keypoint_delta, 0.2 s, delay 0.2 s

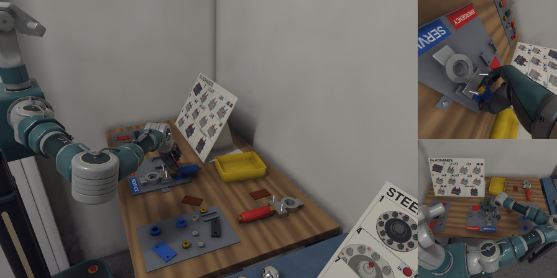R -129 615 934, 44 90 0, -34 17 93, 50, tips 15 14 124, 24 80 126, 7 79 125, -10 41 66, -21 39 60. Base. Camera 1530, 0 46 89, 100 1 0

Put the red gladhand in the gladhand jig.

R516456502465513482502502492t500500500i499500500m500500500r500500499l500500500 B500500500
